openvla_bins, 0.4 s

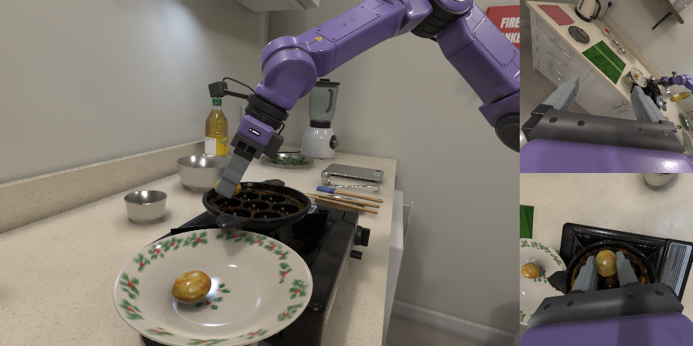R -53 19 520, -46 85 26, 7 -25 96, 37. L 420 26 -176, -91 30 28, 2 -64 76, 94. Camera 319, 5 -96 -26

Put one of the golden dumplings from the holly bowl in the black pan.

128 134 129 128 128 128 96 128 128 128 128 128 128 255
